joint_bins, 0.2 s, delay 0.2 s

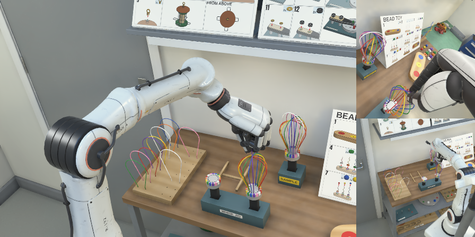R joints 24 0 106 -57 73 62, 492 -314 286, 4 1 -100, -2 -100 -1, 0, tips 22 55 177, 23 75 179, 9 62 97, -14 58 87, -30 57 79. Torso joints 556. Base. Camera -477 -362 1098, 79 21 -57, 15 -98 -14

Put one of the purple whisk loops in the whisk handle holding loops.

129 129 129 128 126 130 0 127 126 128 128 129 128 128 128 128 128 128 128 128 128 127 128 128 128 128
